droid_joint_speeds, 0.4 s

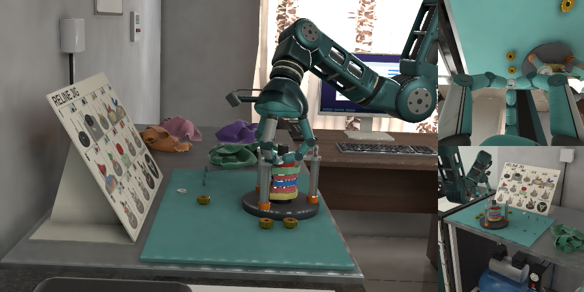R joints -11 9 114 31 -94 139, 435 131 138, 0 2 -100, -46 -89 -2, 16, tips 0 -17 136, 14 8 136, -13 8 136. Torso joints 844. Base. Camera 530 1129 400, 2 -97 -23, -100 -3 3

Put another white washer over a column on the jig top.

[0.71, -0.26, 0.87, 0.73, -0.69, -0.38, 0.99, 0.000, 0.000, 0.000, 0.000, 0.000, 0.000, 0.000, 0.000, 0.000, 0.000, 0.000, 0.000, 0.000]
